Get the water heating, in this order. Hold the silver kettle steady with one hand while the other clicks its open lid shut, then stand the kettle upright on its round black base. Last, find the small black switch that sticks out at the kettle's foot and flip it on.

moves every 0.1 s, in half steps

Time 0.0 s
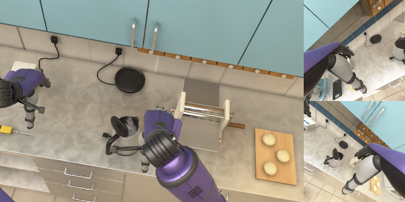C559 R525797383500600500514500599168t526482716i537682718m507683719r478684713l451681680e591808299 L410814430500600500485500401168t526518716i537318718m507317719r478316713l451319680e299794409

R499500496 L499498496
Lt512493502i500494498m500498500
Lt564454501i503474488m500484498r499493498l499499499
Lt599402476i506451471m500460492r498479493l495492495
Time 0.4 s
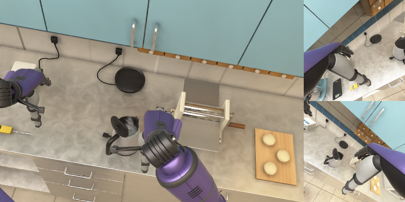C559 R525798383500600499514501599168t526482716i537682718m507683719r478684713l451681680e591808299 L410814430500600500486500401159t576488719i539301712m507304718r477311711l451321681e299794409

Lt581363440i509443458m501441479r494449475l489482487
Lt510358420i506462468m501440465r493451471l483468473
Lt466403441m501470478r494463471l485473474
Lt466458476i501491491m500484484r497484485l491485484
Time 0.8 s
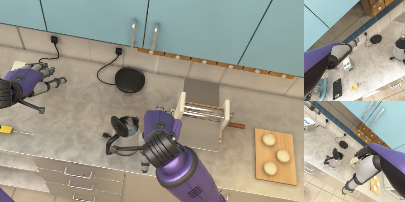C559 R525798383500600499514501599168t526482716i537682718m507683719r478684713l451681680e591808299 L410814430500600501486501401050t608325634i545259681m508240686r470252677l434292658e299794409

Lt484490496i502494493m500497497r499494494l496494493
Lt495507511i503509507m500549531r501520517l498500499
Lt488521523i505524520m500648527r506602538l504543523
Lt475531527i505531522m501680451r511669489l520617511
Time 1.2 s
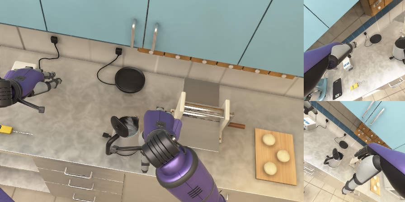C559 R525798383500600499514501599168t526482716i537682718m507683719r478684713l451681680e591808299 L410814430500600499486499401000t591337652i549280699m508357718r474329712l436325679e299794409

Lt464530519i503528516m502619399r511646415l529633449
Lt471515508i501515507r504564398l518579414
Lt486504497i500504501r502507444l512518442
Lt498505502i500499498m500499489
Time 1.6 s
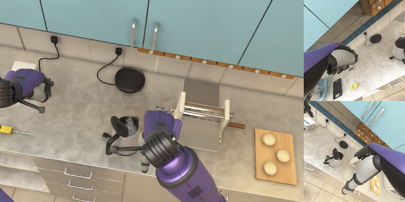C559 R525798382500600499514501599168t526482716i537682718m507683719r478684713l451681680e591808299 L410814430500600500486500401000t558358663i550309715m509432620r483435606l461436602e299794409

L499500498t500504502i500499498m500498491r500499496l501499496
R501506502503502503500e502508499 L506504492501502498500t499502500r500499497l501499497e492506500
R504520507505506509500t500501500i500499500m500499500r500499500e510512472 L518508482503506497500t499502500m500499498l500499497e487494498
R506536513509510516500e516526451 L529514472503510497500l500499497e486486496
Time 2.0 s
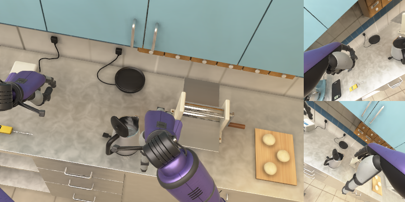C559 R525801385496600501517500599168t526483716i537681719m507683719r478683713l451681680e592809295 L413816428501600501482501402000t557362665i550308713m509430612r483434603l462434598e298792408

R506550521513514523500t500502501i500498501m500497500r500498500l500498501e520542435 L538516466503512495500t500502501l500500497e486484496
R508564525515516529500t500500501i500500501m500499500r500499500l500499501 L543520462504512493500e486480494
R508568527516518531500t500502501i500498501m500498500r500498500l500499501 L547522461506514492500e485474492
R508568525518518530500t500499500i500500501m500499500r500499500 L550524458503516491500e493488496
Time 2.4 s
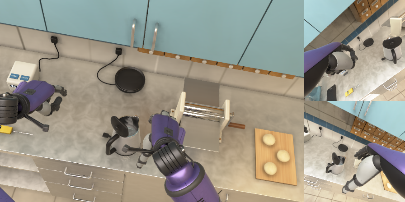C559 R525815392478597511529496596168t526484717i537680719m507680719r478681713l451679681e597817277 L423821421504600505472506404000t557363665i550307713m509429612r483434603l462435596e296784406

R506570527520518530500t500501501i500498501m500498500r500498500l500499501 L553526455503516491500e501506502
R506572527520520530500t500501500i500499500m500499500r500500499 L554530456503516489500e504518507
R510572526518522530500r500499500 L552530457505516488500e507530510
R510570526520520530500 L552528457505518490500e510540514
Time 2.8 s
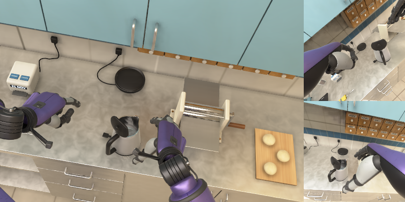C559 R526830400460588525542494590168t526485717i537679719m507679719r478680712l451676682e598821254 L435828412510599507461511408000t557363665i550307713m509429612r483434603l462435596e299782405

R508574525519520528500t500501500i500499500m500499500 L551530455503518491500e515546516
R510574526519522528500i500499500 L554530456503516491500e515546516
R510574526518522530500t500501501m500499500r500499500l500501499 L552532457503516489500e515548514
R508576525517522528500 L549532456503516491500
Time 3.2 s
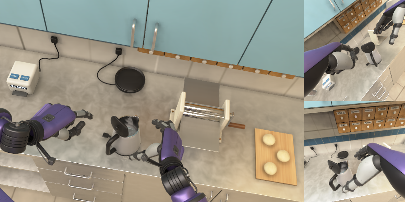C559 R527846408447574540555494583166t526485717i537678719m507678719r478679713l452674684e595820237 L447835404516598509451516414000t557363665i550307713m509429612r483434603l462435596e305787407

R508574527517522528500i500499500m500499500r500499500l499502499 L547524461503516491500
R503570522515520527500t500501500l499504498 L541520464503514491500
R502564520513520523500 L536520468501512491500
R503552518510518518500 L533520471502510493500
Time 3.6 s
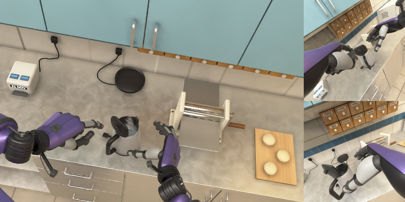C559 R527860415440558555566498575164t526487717i537677719m507678719r478678713l452674684e594818233 L456840397521597510443521420000t557363665i550307713m509429612r483434603l462435596e310792408

R500542515507514515500 L530518476503510495500
R500528508503510510500 L520510483501506496500
hold
R499498498500502500500
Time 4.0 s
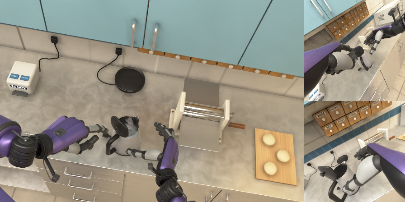C559 R527864417439552559570500572164t526487717i537677719m507678719r478678713l452674684e595820234 L460842395523597510441523422000t557363665i550307713m509429612r483434603l462435596e313795408

hold
R499500498
L501500496
hold
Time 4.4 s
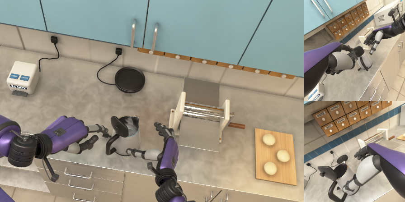C559 R527864417439553559570500572164t526487717i537677719m507678719r478678713l452674684e595820234 L460842394524597510441523422000t557363665i550307713m509429612r483434603l462435596e312796408

R499496496
R498496494 L500496494
L500496494
hold
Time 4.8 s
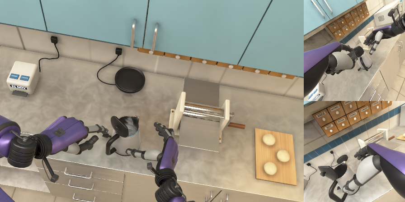C559 R527864417439553559570500572164t526487717i537677719m507678719r478678713l452674684e595820234 L460841394524597510441523422000t557363665i550307713m509429612r483434603l462435596e312795408

hold
hold
R488508510 L501504498
R476520524 L504510499e491516505
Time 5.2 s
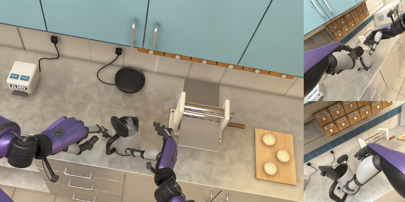C559 R526865418439553559570500572164t526487717i537677719m507678719r478678713l452674684e595820236 L460842394524597510441523422000t557363665i550307713m509429612r483434603l462435596e312796408

R465534536 L505514503
R460542541 L505512503
R458538540 L504510501
R457534538 L504512501
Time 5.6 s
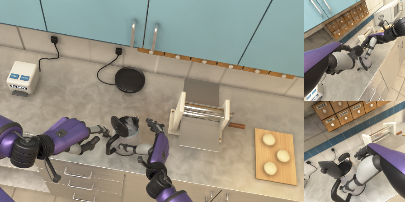C559 R517874428439553559569500572164t526487717i537677719m507678719r478678713l452674684e598826250 L461845395524597510441522422000t557363665i550307713m509429612r483434603l462435596e313797408

R459532538 L507514502
R461532537 L509516503
R464530532e498534589 L508514506
R465526528 L507512504
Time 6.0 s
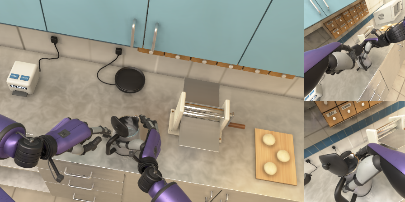C559 R509881436439553559569500572164t526487717i537677719m507678719r478678713l452674684e598833265 L463849397524597510441522422000t557363665i550307713m509429612r483434603l462435596e314799409

R473518521 L507514504
R481514514t500506500i500495500m500496500r500496500l499495502 L508516506
R489506504t500514500i500487500m500488500r500488500l500489505 L509512508
R490500495t500513500i500488500m500488500r500488500l500488505 L508504506
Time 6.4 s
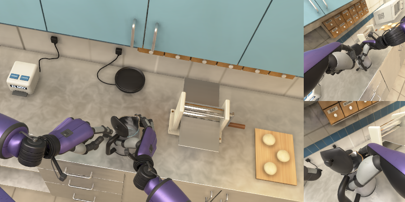C559 R505884439439553559570500572143t526498718i537666719m507669719r478669713l452663689e597836272 L465852399524597510441522422000t557363665i550307713m509429612r483434603l462435596e315801409

R493498490t500512500i500488500m500488500r500488500l500488503 L507500504
R495498491t500513500i500488500m500488500r500488500l500488502 L507502504
R496500495t500513500i500488500m500488500r500488500l499491500 L509504508
R497500497500500500500t500499500i500488500m500488500r500488500l499505499 L511500509
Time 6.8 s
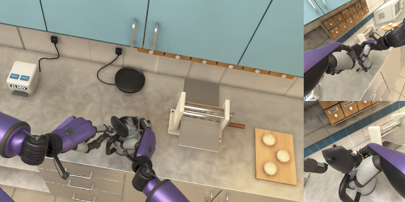C559 R504884438440553560570499572119t527507717i537651719m507655719r478658713l452649692e597836272 L467853401524597510441522422000t557363665i550307713m509429612r483434603l462435596e316802409

Ri500488500m500501500r500501500l500508499 L523494520
Rt499503500i500501500m500501500r500499500l500503499 L537490533e513510500
Rt500518501i500498500m500499500r500499500l500501500 L547494544
Rt501529500i500491500m500493500r500497500l499503499 L551500549501500498500
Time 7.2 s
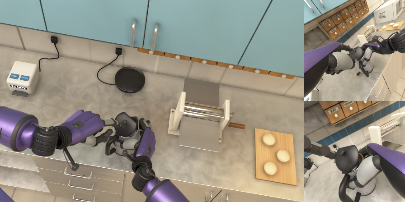C559 R503884438439553560570500572118t527508718i537648719m507655719r478658713l453652692e597835272 L476852409522597509440521423000t557363665i550307713m509429612r483434603l462435596e321802408

Rt502536498i500485499m500490499r500495500l499504499 L548516548
Rt501534498i499484499 L545528545
Rt501534498i499484499m500489499 L538536536e516544504
L530536530e509538503
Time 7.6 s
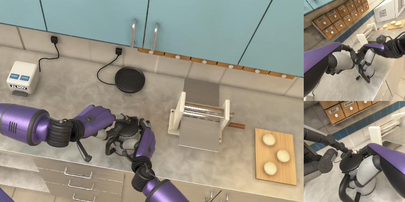C559 R503884438440553560570499572116t527509718i537648719m507655719r478658712l452655691e597835272 L485859418522597508440520423000t557363665i550307713m509429612r483434603l462435596e328806408

Rm500490499l500501500 L518528518
L506524505
L501516502
L500512500
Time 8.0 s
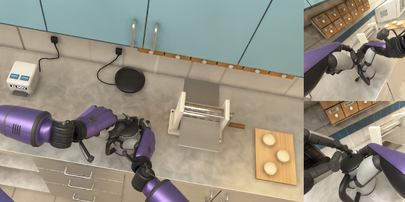C559 R503884438440553560570499572116t527509718i537648719m507655719r478658712l452654692e597835272 L487864421524597510441522423000t557363665i550307713m509429612r483434603l462435596e329810408

hold
L501500496i500500499
L501480498e499476496
Re497512524 L502456499i500501500e498444492
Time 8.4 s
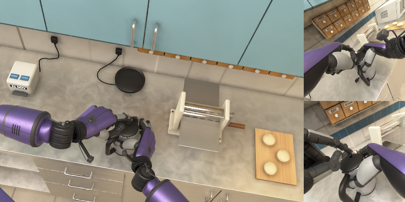C559 R503884438440553560570499572116t528509718i537648719m507655719r478658712l452654692e597836272 L487862421525596510441523423000t557363665i550307712m509429612r483434603l462435596e328808408

L499434498e498450492
L499418496e500456492
L496438495e499456490
L499448498e496450487
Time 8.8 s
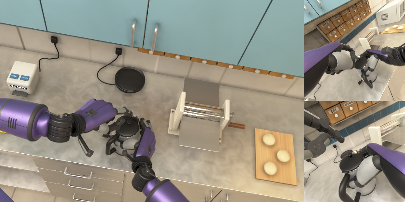C559 R503884438440553560570499572116t527509718i537648719m507655719r478658712l452654692e597836272 L487847421524597510441523423000t557363665i550308712m509429612r483434603l462435596e328794405

L499466498e498470492
hold
hold
hold
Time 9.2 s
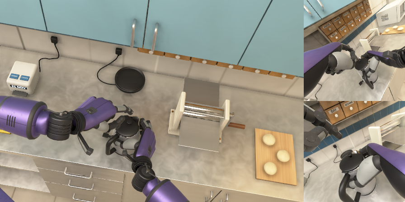C559 R503884438440553560570499572116t527510718i537648719m507655719r478658712l452654692e597835272 L487845421524597510441522423000t557363665i550308712m509429612r483434603l462435596e328788403

hold
hold
hold
Rt499533498r501494501 L501498498
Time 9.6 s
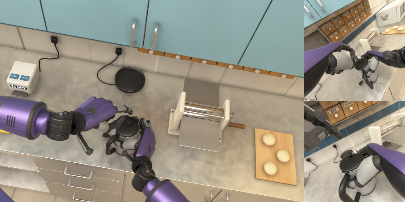C559 R503884438440553560570499572116t527510718i537648719m507655719r478658712l452654692e597836272 L487845421524597510441523423000t557363665i550308712m509429612r483434603l462435596e328788403

hold
L499498498
hold
hold
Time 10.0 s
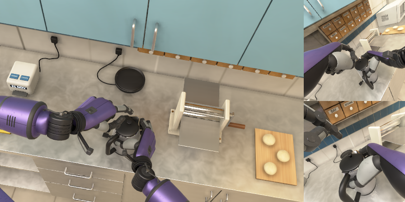C559 R503884438440553560570499571116t527510718i537648719m507655719r478658713l452654692e597836272 L487845421524597510441523423000t557363665i550308712m509429612r483434603l462435596e328788403

R501484502 L482502516502500501500
R500468506 L463506536506500500500
R500450513 L445510552508500500500
R496436516t505533499r501495500 L435512560506500500500e437526519
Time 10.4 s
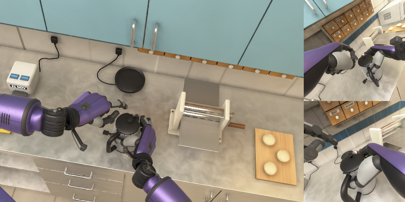C559 R503878441439553559570500572116t523510717i536648719m506655719r478659713l452654692e597835273 L479847431524596515441527424000t557363665i550308712m509429612r483434603l462435596e321790406

R501430523500502500500 L434514564507500502500e434526518
R505438536499504498500 L437516567509500501500e440528516
R504456560499504498500 L443520572509498501500e448530514
R500474575500506500500 L447526573509498501500e455536512
